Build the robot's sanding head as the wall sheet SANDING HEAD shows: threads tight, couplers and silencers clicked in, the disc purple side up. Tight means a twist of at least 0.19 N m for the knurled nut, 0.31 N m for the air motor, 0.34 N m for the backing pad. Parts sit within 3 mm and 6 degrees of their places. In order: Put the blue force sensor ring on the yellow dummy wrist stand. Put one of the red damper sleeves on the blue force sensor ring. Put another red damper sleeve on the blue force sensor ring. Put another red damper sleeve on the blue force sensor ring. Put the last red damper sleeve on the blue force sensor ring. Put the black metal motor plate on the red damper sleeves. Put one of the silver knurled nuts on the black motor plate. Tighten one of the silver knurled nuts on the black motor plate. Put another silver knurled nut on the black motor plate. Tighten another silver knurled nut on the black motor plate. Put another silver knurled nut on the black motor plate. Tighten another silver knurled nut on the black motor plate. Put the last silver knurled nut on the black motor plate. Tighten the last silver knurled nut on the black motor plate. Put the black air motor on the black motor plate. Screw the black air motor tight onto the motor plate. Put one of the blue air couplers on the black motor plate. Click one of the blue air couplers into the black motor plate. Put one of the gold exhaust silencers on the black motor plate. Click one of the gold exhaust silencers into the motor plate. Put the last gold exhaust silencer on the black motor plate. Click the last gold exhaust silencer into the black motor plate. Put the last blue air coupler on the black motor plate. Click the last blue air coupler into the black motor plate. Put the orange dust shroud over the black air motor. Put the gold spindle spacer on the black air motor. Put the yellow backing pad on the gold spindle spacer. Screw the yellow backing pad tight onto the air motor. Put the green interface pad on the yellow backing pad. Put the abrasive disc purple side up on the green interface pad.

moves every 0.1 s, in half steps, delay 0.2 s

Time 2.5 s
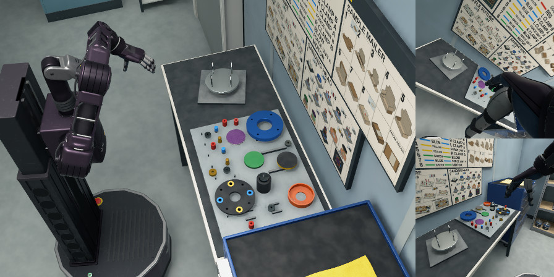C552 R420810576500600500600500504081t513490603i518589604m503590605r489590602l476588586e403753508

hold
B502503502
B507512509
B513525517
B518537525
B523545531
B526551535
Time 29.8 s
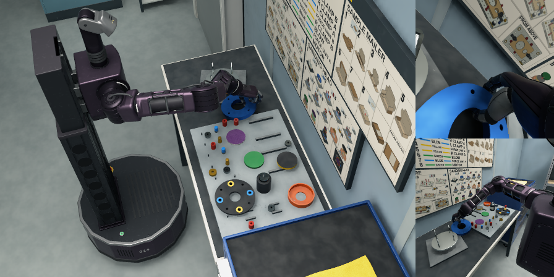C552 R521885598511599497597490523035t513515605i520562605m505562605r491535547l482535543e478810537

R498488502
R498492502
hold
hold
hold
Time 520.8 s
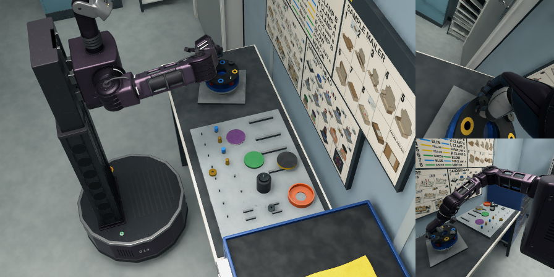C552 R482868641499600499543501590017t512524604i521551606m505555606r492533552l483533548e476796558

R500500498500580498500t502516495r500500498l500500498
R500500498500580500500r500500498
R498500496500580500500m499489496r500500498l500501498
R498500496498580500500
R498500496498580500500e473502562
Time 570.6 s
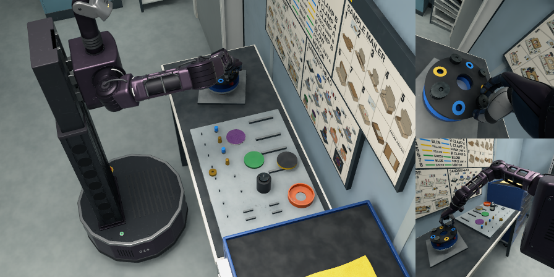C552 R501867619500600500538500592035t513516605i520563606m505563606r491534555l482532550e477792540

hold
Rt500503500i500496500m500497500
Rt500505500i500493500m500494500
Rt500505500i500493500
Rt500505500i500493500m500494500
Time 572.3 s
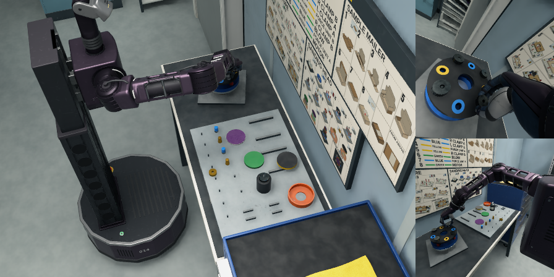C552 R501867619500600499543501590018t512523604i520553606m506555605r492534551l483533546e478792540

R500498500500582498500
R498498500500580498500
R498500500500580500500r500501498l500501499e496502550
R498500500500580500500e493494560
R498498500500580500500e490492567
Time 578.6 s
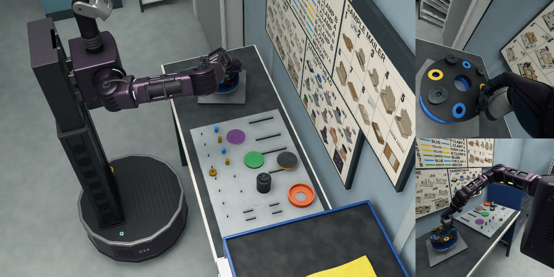C552 R501867619499600499565501576018t511524604i521554606m505554605r492534552l483533548e478795540

R498500502500580498500r500500498l500500498
R498500502500580500500e495498558
R498500502500580500500t503518494r500500498l500501498e491492565
R498500500500580500500e484480575
R498500500498578500500e477470582
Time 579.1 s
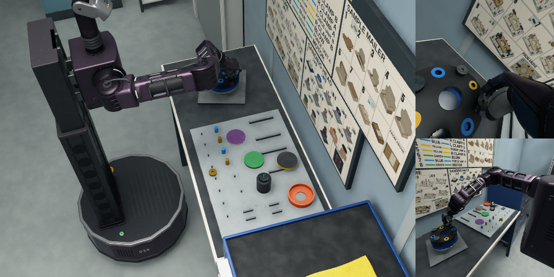C552 R501867619499600501599501515018t512523604i521553605m505554605r492534550l482534545e477796552

R498500500498580500500r500501499l500501499e471468586
R498500500498580500500e471484578
R498500500500580500500e468490576
R498500498500580500500r499501499e459486581
R498500500498572500500e454488576
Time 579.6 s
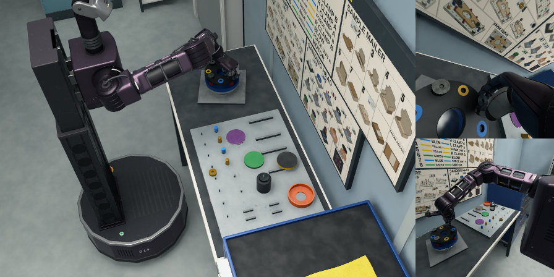C552 R501867619499600501585501447018t512523604i521553605m505554605r492535548l482535543e471791572

R498498500498556500500e461496563
R500498500500538500500e473500540
Re486500521
hold
hold
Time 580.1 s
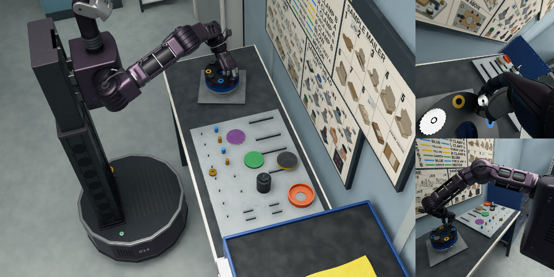C552 R501867619500600501555501416018t512523604i521553605m505553605r491535547l482535543e463789586

hold
Rt502510497i498494498m500497498
Rt500501500i500499500m500499500
Rt500498500i500502500m500502500
Rt500497500i500504500m500504500
Rt500493500i500510500m500508500r500500501l500500501
Rt501493500i500508500m500507500r500498503l500499503
Rt501497500i499505500r500499505
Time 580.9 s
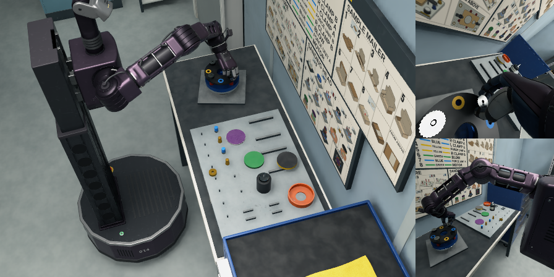C552 R501867619500600500555501417027t512518605i521558606m505558605r491535548l482535543e463789586

Ri499501500l501498504
R496500500500492500500t500501500r500500502l500500502
R498500500500476500500t500501500r500500502l500500501e512494479
R498500500500454500500l500500501e526492458
R498500500500432500500r500500502e539496435
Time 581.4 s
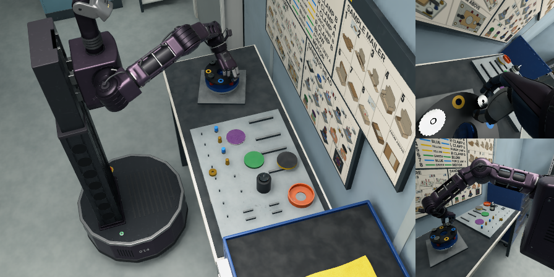C552 R501867619500600500561500421035t513515605i520563606m505562605r491534553l482534548e463788584

R498498500500416500500l500500501e545504417
R498498502502410500500r500500502l500500501e539504417
R498498502502410500500e528492424
R498498502502408500500l501499501e527498422
R496500502500408500500e532526408
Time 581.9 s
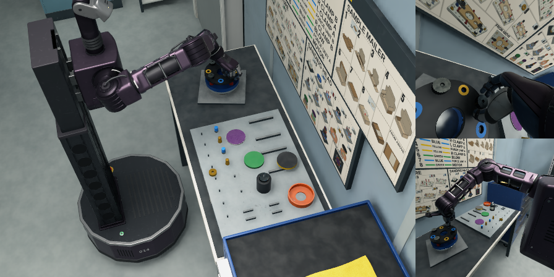C552 R501867619499600500598501479034t513516605i520563606m505562605r491534556l482534549e472788566

R498502500500410500500e528544402
R500500498502410500500e517530413
R498500500502410500500
R498498500500412500500
R498500500500416500500
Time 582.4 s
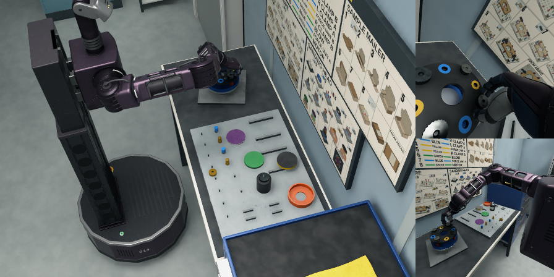C552 R501867619499600500583501556034t513516605i520563606m505562605r491534556l482533550e478793545

R498500500500422502500
R500500500502436500500
R502498502502452500500
R500498502502474500500
R498498502502490500500
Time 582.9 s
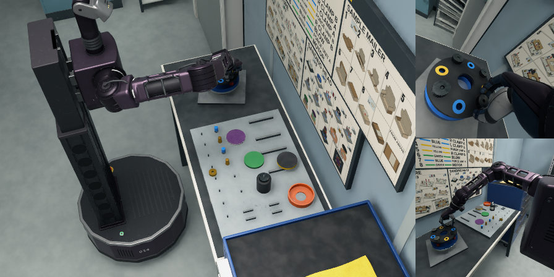C552 R501867619500600500536501593034t513516605i520563606m505562605r491534556l483533550e477792541

hold
hold
Rt500501500i500498500
Rt500505500i500494500m500496500
Rt500505500i500494500
Rt500505500i500494500m500496501
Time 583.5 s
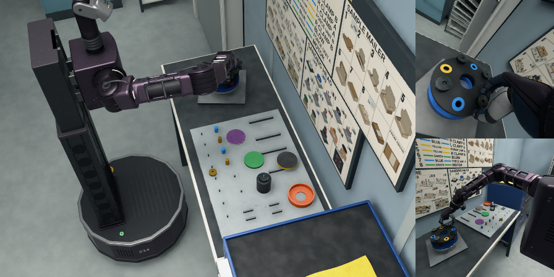C552 R501867619499600501532500595031t513517605i520560606m505562605r491534556l483533550e478793540

Rt500504500i500494500m500496500
Rt500504500i500494500m500495500
Rt499500500i500499500m500495500
R498500500498510500500t500501500i499497499m500499500e500498502
R498500500498524500500t500508498i499494498m500497499r500500499e500496502
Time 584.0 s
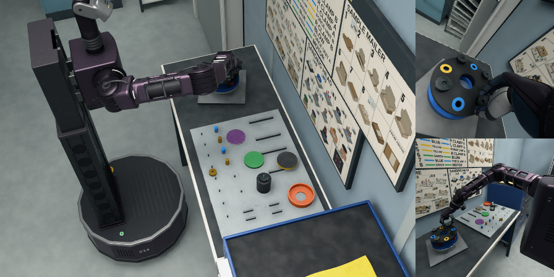C552 R501867619499600501532500595021t513522605i520554606m505555606r491534556l483533550e478793540

R496502500498544500500t501515496i499490497m500494497r500500497l500500498e502508498
R498500500498564500500t502519494i498489497m500491496e504522498
R500500500500576500500l501500498
R500500500500580498500r500500498l501500498
R500498502500582498500r500500498
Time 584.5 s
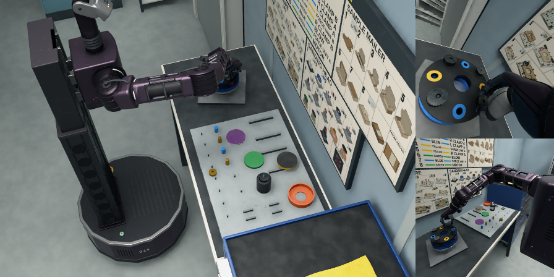C552 R501867619499600499567501574018t512524604i520553606m506555605r491534553l483533548e478795541

R500500502500580498500t503517495r500500498l500500498e498504550
R500500500500580500500e493494560
R500500500500580500500t503515495i499491497m499493497r500500498l500500498e491492565
R498500500500580500500t502512497i499492498m499495498r500500498e484482575
R498500500498580500500t502513496r500501498l500501498e475470582
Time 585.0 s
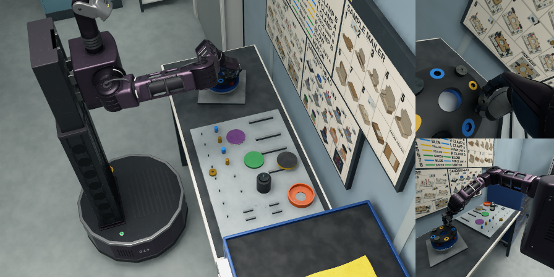C552 R501867619499600501599501512018t513523604i520553606m506555605r492533551l483533545e477796553

R498500500498578500500r500501498e471470584
R498498500498578500500e470484578
R498500498500578500500i498492497r500501499l500501499e466488577
R498500498500580500500r500501499e457486581
R498498498498570500500t503516496i498491497m500495498e458488575
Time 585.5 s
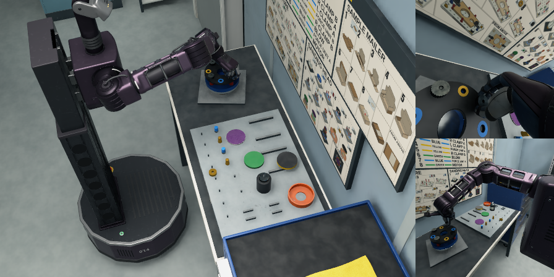C552 R501867619499600501584501445018t513523604i521552606m505554605r492535548l482534543e470791573

R498498500498554500500t503518495i498491497m500495498r500501499l500501500e463496559
R498498500500534500500t503519494i498490497m500494498e475500536
Rt502516495i498492497m500495498
Rt502513497m500496499
Ri498492498
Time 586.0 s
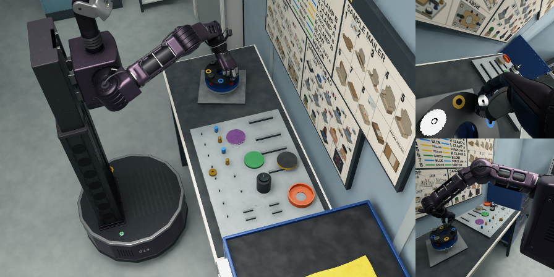C552 R501867619500600501555501416017t513523604i521552606m505554605r492536547l482535543e463789586

Rt503514496i498492498
Rt503513496
Ri498493497
Rt501506499i499496499m500498499
Rt499500500i501500500m500501500
Rt500498500i500502500m500503500
Rt500496500i500504500m500504500
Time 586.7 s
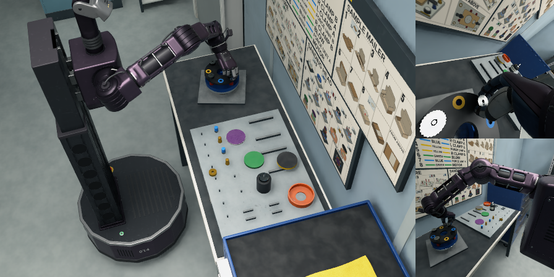C552 R501867619500600500555501417020t512522605i521553606m505555605r492536547l482535543e463789586

Rt500493500i500511500m500508500r500500501l500499502
Ri499509500m500506500r500499503l500499503
Rt500498500i499505499r500497504l500498505
Rr500499505l500499503
R498500500500490498500l500500502
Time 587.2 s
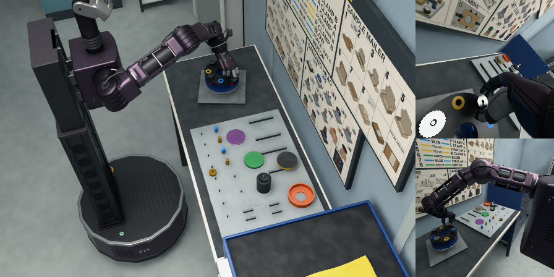C552 R501867619500600500555501416035t512515605i520563606m505563605r492534550l482534546e463789586

R498500500500472498500r500501503l501500501e514492477
R496500500500448500500r500500502l501500501e528492452
R498500500500426502500i500499500l501499502e540498431
R498498500500414500500r500500501l500500501e545506417
R498498502500410500500r500500501l500500501e539502417
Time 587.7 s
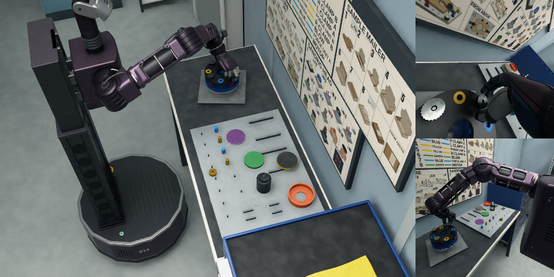C552 R501867619499600500579500439035t512516605i520563605m505563605r492534554l482533549e468788577

R498498502502410500500l500500501
R498500502502410500500e527504420
R498500500500408500500e530532402
R498500498500410500500e526542402
R500500498502410500500e517526415
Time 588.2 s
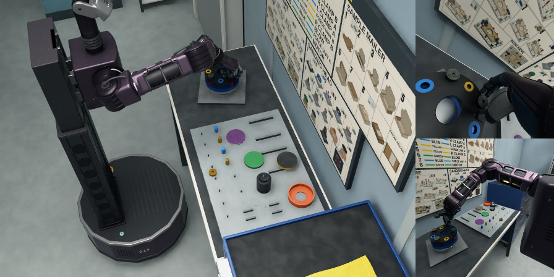C552 R501867619499600500599501514034t512516605i520562605m505563605r492534555l482533550e476790556

R498498500502410500500
R496500502500412500500
R498502500500416502500
R500500500500424502500
R502498500502440500500
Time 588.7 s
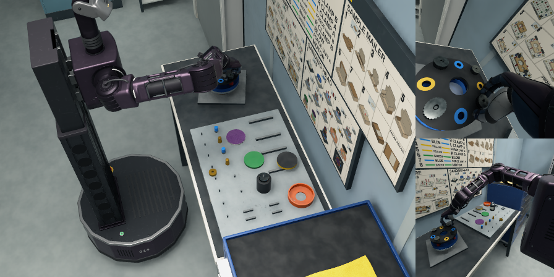C552 R501867619499600499560501580034t512516605i520562605m505563605r492534555l482533550e478792542

R500496502502458498500
R500498502502478500500
hold
R498500502500498500500
hold
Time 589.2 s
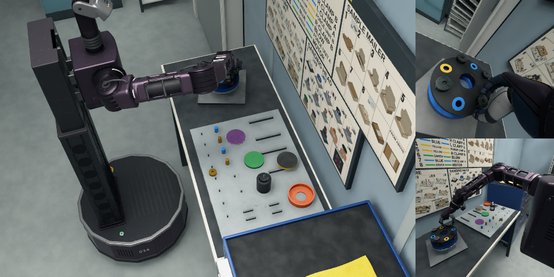C552 R501867619499600500532500595034t512516605i520562605m505563605r492534555l482533550e478792540

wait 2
Rt500506500i500496500m500496500
R498498500
Rt500505500i500496500m500496500
Rt500505500i500496500m500496500
Rt500505500i500496500m500496500
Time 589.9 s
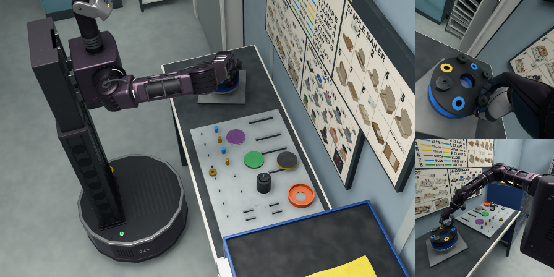C552 R501867619499600500531500595025t512521605i520558605m505559605r492534555l482533550e478792540

Rt500502500i500496500m500496500
R498500502500506500500t500499499i500501500m500495500e500502500
R498500502498520500500t501507498i500498499m500498499e500500502
R496500500498538500500t502515496i499495499m500496498r500500498l500500498e500504500
R496500502498558500500t502516496i499494499m500495498e502518498
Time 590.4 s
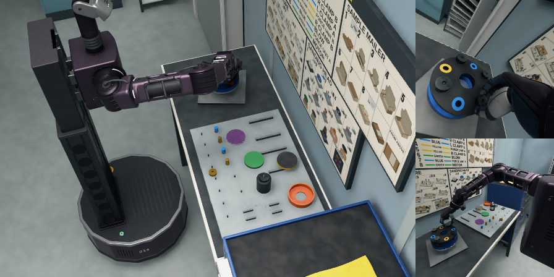C552 R501867619499600500534500594021t512522605i520557605m505555606r492534555l482533550e478792540

R498500504500574500500t502514496r500500497l501500498
R500498504502580498500t502515496i499492498m500493497l501500498
R500498504502580498500t503516495i499491498m500492497r500500498
R500498504500580498500t503518494r500500498l500500498
R500500504498580500500r500500498l500500498e495496560
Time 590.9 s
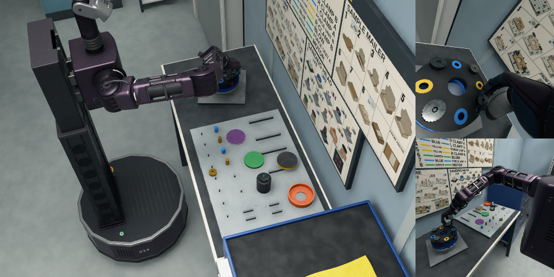C552 R501867619499600500583500556018t512524604i520555605m505555605r492534552l483533547e478797543

R500500502498580500500r500500498e492494568
R500500502498580500500e486484573
R498500502498582500500t504519494r500500498l500501498e477472582
R500498500498580500500e471466586
R500498500498580500500e471480580
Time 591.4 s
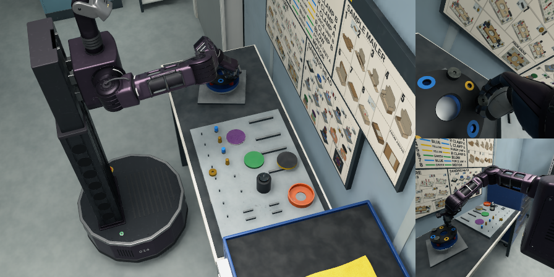C552 R501867619499600501599501489018t511524604i520555605m505555605r492534549l482533545e476794560

R500500500498582500500r499501499l500501499e465486579
R500500498498582500500e457486583
R500500498498574500500e453486578
R500498498500560500500e461492563
R500498500500542500500t504519494r500501499e470498544
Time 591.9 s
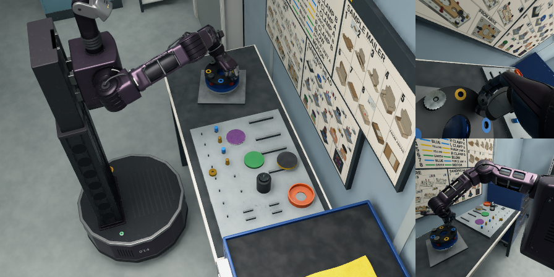C552 R500867619500600500570500429018t512524605i520555605m505554605r491535548l482535543e467790580

R500498500500522500500e484500525
hold
hold
hold
Rt504516495i499494498m500495498
